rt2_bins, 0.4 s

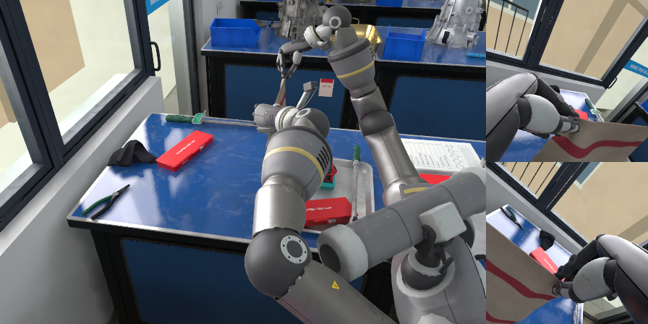R 579 -591 400, 17 -1 -99, 98 -9 17, 0, tips 14 30 105, 21 42 105, 5 41 105, -9 36 47, -18 35 42. L 592 -355 404, -1 -92 -38, -100 0 0, 0, tips 11 -33 106, 18 -43 106, 3 -41 106, -10 -38 103, -23 -40 92. Camera 502 497 845, 15 -81 -57, -98 -18 0

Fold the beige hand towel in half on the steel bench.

0 127 128 128 127 129 129 255 128 128 128 128 128 128 128 128 128 128 128 128 128 128 128 128 127 128 128 128 128 255 128 128 128 128 128 128 128 128 128 128 128 128 128 128 128
